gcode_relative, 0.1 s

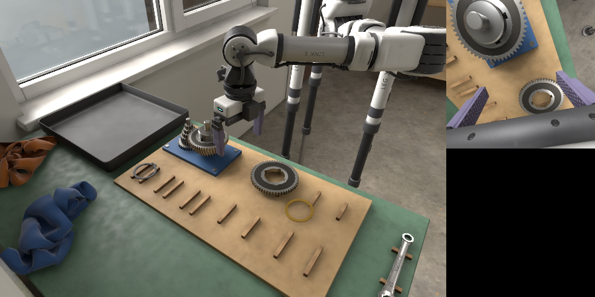R 721 -80 107, 1 0 -100, -95 30 0, 110. Camera 1232 205 545, -66 -43 -62, -53 85 -3

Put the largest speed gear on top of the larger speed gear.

G91 G1 X1.6 Y22.0 Z-4.5
